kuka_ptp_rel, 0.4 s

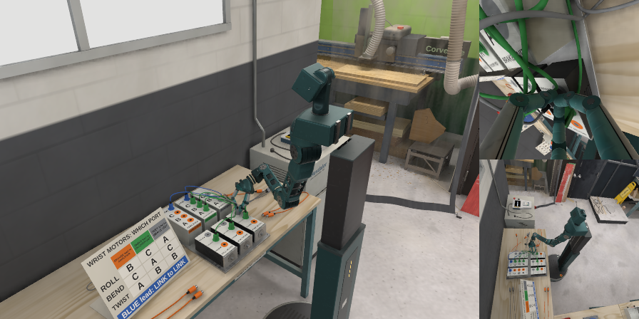R joints 30 15 84 68 -95 135, 451 -12 100, -10 63 -77, -80 -51 -31, 0, tips 0 -12 150, 0 0 145, -12 7 151. Torso joints 752. Base. Camera -559 1183 1252, 56 -67 -48, -78 -63 -2

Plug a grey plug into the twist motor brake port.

PTP_REL {A1 0.07, A2 0.01, A3 0.50, A4 0.07, A5 -0.25, A6 0.44}
GRIP(2.9)
